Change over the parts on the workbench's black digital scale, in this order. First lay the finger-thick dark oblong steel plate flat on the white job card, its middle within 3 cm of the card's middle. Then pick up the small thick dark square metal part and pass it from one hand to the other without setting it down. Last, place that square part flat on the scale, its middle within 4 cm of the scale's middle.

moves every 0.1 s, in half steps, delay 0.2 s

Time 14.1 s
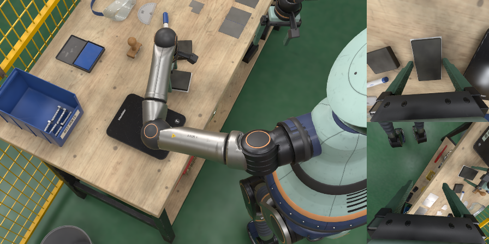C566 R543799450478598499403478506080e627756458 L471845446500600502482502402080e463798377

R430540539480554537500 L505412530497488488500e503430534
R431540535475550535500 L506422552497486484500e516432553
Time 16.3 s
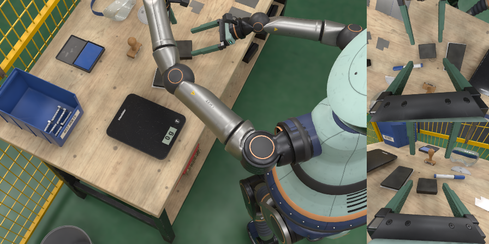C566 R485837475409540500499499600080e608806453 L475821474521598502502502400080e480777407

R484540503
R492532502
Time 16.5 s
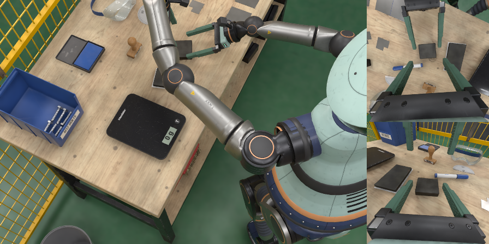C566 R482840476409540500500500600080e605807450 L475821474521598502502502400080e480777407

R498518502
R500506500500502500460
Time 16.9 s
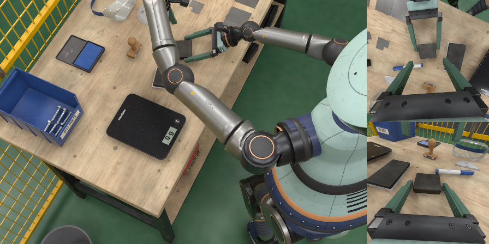C566 R481846476409540500500499600075e601811446 L475821474521598502502502400080e480777407

R498500500500500500490
R498500500500500500490
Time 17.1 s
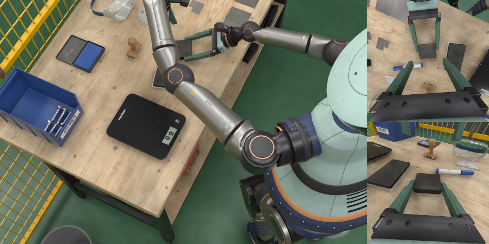C566 R481846476409540500500499600070e600811445 L475821474521598502502502400080e480777407

R498500500500500500490
hold
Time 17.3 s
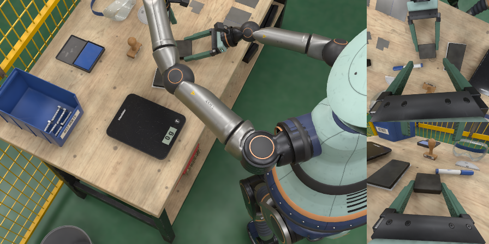C566 R481846476409540500500499600070e600811445 L475821474521598502502502400080e480777407

hold
hold
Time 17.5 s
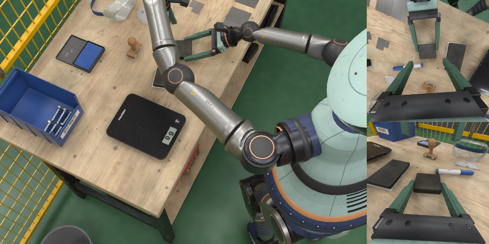C566 R481846476409540500500499600070e600811445 L475821474521598502502502400080e480777407

R500474498
R500448496
R498432496
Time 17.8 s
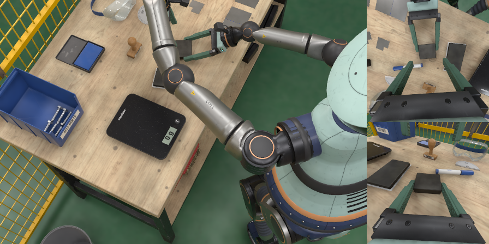C566 R481846476409541500500499600070e600810445 L475821474521598502502502400080e480777407

R502442498500498502500
R502464500
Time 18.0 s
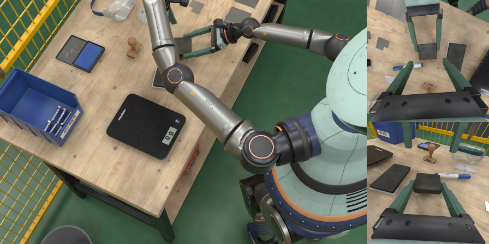C566 R481838475409541500500499600070e602806449 L475821474521598502502502400080e480777407

hold
hold
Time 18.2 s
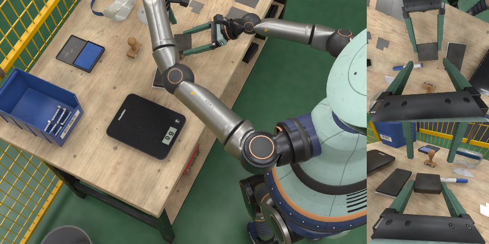C566 R481834475409541499499499600070e603804450 L475821474521598502502502400080e480777407

R500494500
hold
hold
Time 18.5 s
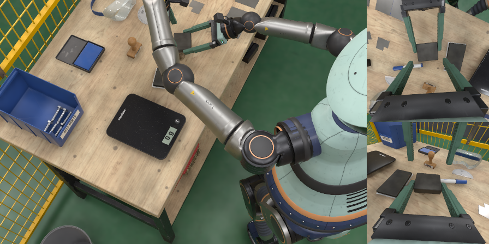C566 R481834475409541499499499600070e603804450 L475821474521598502502502400080e480777407

hold
R500494498
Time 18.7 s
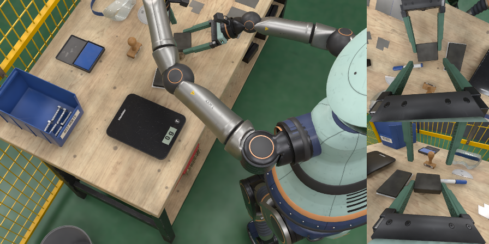C566 R481834476409541499499499600070e603804450 L475821474521598502502502400080e480777407

hold
R500494500500500504500
hold
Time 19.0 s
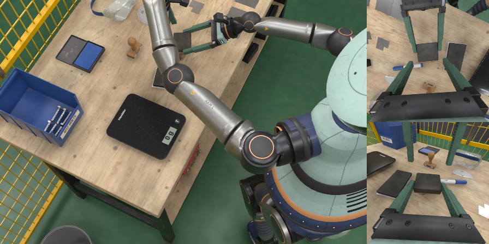C566 R481833475409541499499499600070e603803450 L475821474521598502502502400080e480777407

hold
R502498500 L504520500
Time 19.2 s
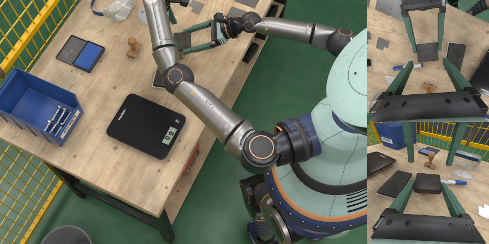C566 R480833475408540499499499600070e603804450 L475821474521598502502502400080e480777407

L508542500500498500500
L510548500
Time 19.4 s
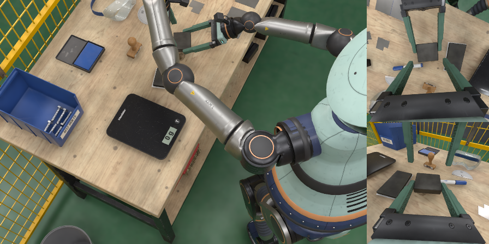C566 R481833476408540499499499600070e603804450 L475822474521598502502502400080e480778407

L510544500500498500500
L508536500
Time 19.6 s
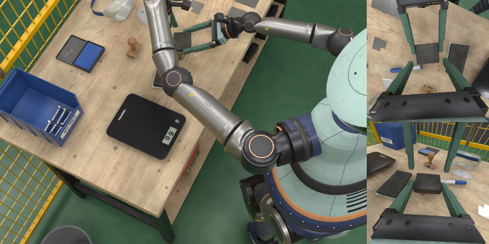C566 R481833476408540499499499600070e603804450 L476827474521598502503501400080e479780407

L506526502
L502514500
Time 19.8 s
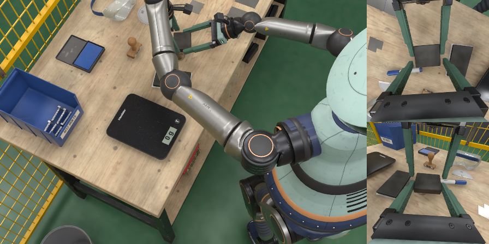C566 R481833476408540499499499600070e603804450 L477831474521598502503501400080e478783406

L502504500500500500460
L500498500500500500460
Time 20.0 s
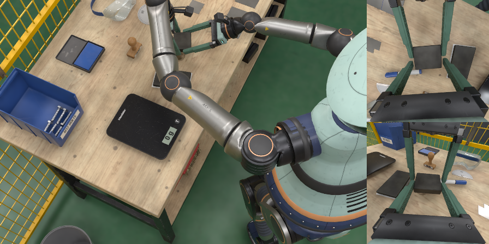C566 R481833476408540499499500600070e603804450 L477834474521598502503501400080e478784405

L500500500500500500460
L500500500500500500460
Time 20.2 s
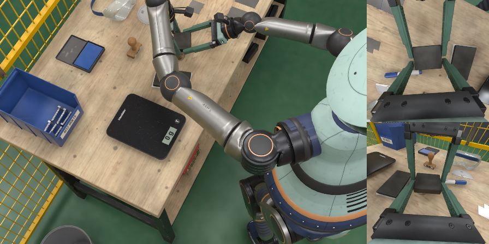C566 R481833476408540499499499600070e603804450 L477834474521598502503501400070e478785406

L500500500500500500490
L500498500502500500490
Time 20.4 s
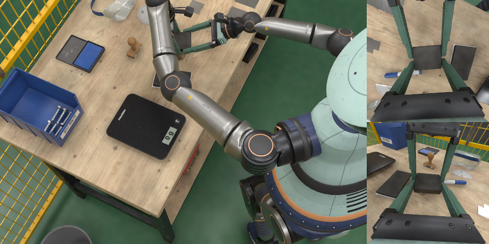C566 R481833476408540499499500600070e603804450 L477834474521598502503501400070e478785406

L500498500502500500490
hold
hold
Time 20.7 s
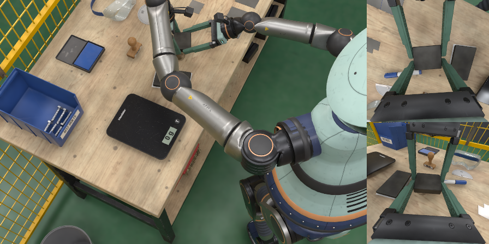C566 R480833476408540500499499600070e603804450 L477834474521598502503501400070e478785405

hold
R502498498500500500514
R504496498
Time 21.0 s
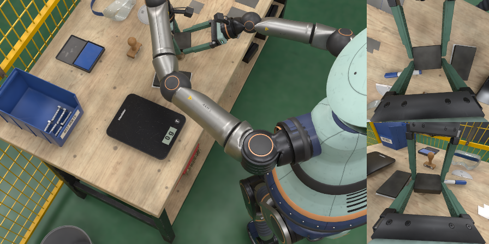C566 R480833476408540500499499600070e603804450 L477834474521598502503501400070e478785405

R504496500
R510500504 L502494500500500500500
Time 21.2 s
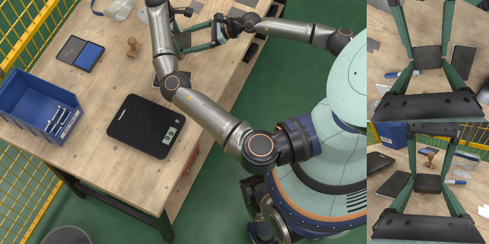C566 R480833475408540500499499600075e603804450 L477835474521598502503501400070e478785405

R526486501
R544472500 L498492498
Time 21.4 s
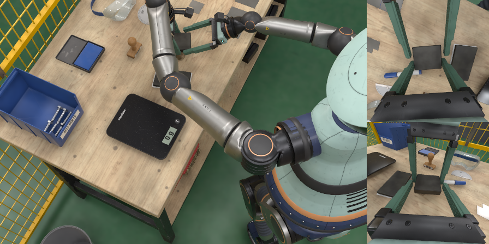C566 R481832476408540500499499600080e603803451 L477835474521598502503502400070e478785405

R558464500 L479490483500498500500
R558462498 L460490464500496500500
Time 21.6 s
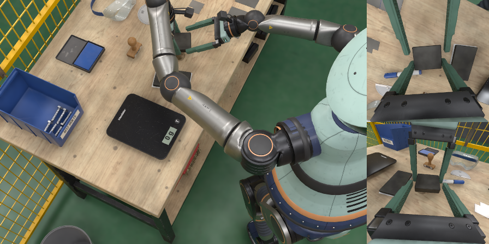C566 R484830476408540500499499600080e606803453 L477835474520598502503501400070e478785405

R548468496 L453490436500490498500
R538474494 L454488412500486498500
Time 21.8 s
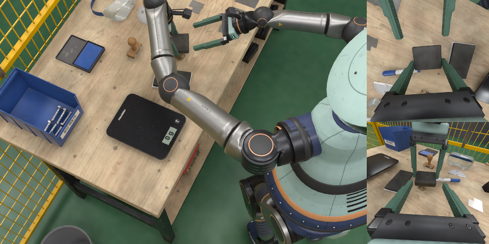C566 R492825476408540500500499600080e618798459 L473834471520598502505501400070e475785402

R522484495 L458490402500484498500
L460488402500482498500
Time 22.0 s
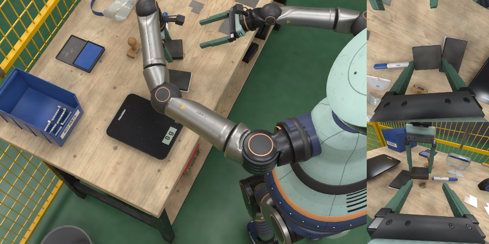C566 R497822476408540500500499600080e622796461 L468833461520598503510501401070e468786391

L462490400500482498500
R500500500 L464490397500484498500
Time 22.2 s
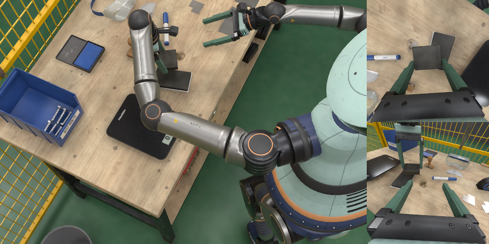C566 R498822475408540500499499600080e623796461 L465833453520598505515502401070e465787385

L464494397500484500500
L466496401500482498500
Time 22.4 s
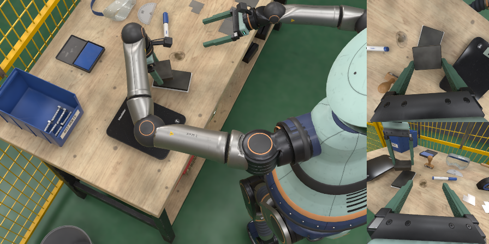C566 R498822475408540500499499600080e623796461 L459832439519598507523502403070e460787367

L468500399498482498500
L468502399498484498500
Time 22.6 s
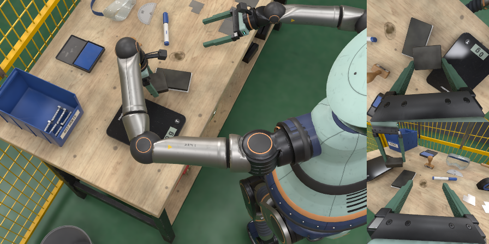C566 R498822475408540500499499600080e623796461 L456832428519598508530502405070e459786356

L470506407500484498500
L474512415500486500500
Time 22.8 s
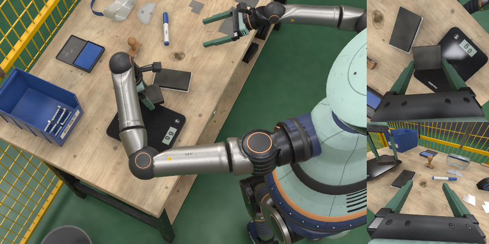C566 R498822475408540500499499600080e623796461 L452833417519598509536501407070e459784345

L483522435500490500500
L490530456500492500500
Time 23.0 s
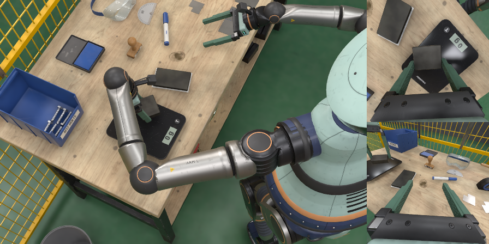C566 R498822475408540500499499600080e623796461 L450834410518598510540502408070e460784340

L495530478
L498522492
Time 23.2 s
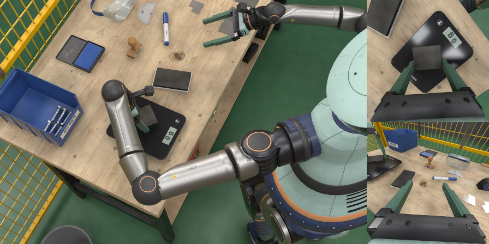C566 R498822475408540500499499600080e623796461 L448838403518598510543502410070e462782333

L500510498
hold
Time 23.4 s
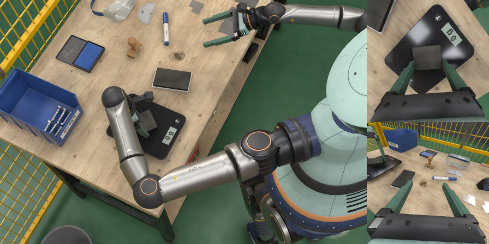C566 R498822475409540500499499600080e623796461 L448842401517598510544502410070e463781330

hold
hold
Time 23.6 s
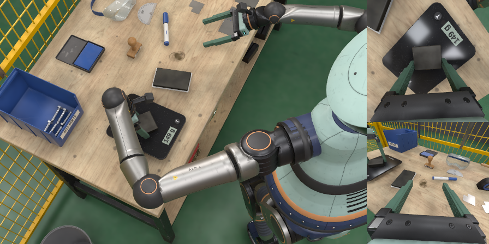C566 R498822475408540500499499600080e623796461 L448842401518598510544501410070e463781330

hold
R502500500
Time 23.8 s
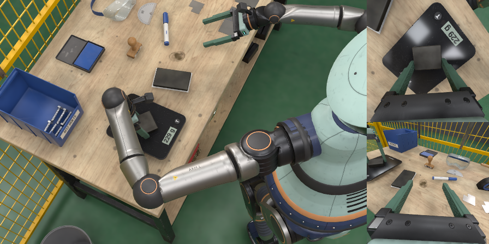C566 R498822475408540500499499600080e623796461 L448842401518598510544501410070e463781330

hold
hold
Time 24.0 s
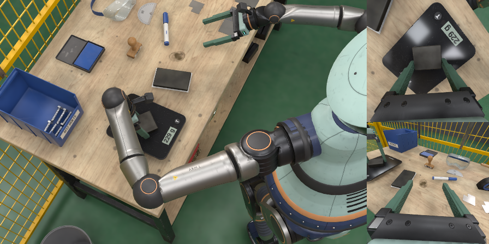C566 R498822475408540500499499600080e623796461 L448842401518598510544501410070e463781330

R500502500
hold
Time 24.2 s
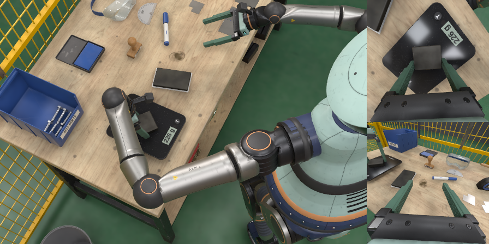C566 R498822475408540500499499600080e623796461 L448842401518598510544501410070e463781330

R500500500 L502500500500500500514
hold
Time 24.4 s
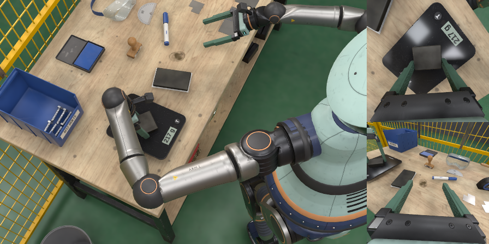C566 R498822475408540500499499600080e623796461 L448842401518598510544501410070e463781330

L502498500
L500498500
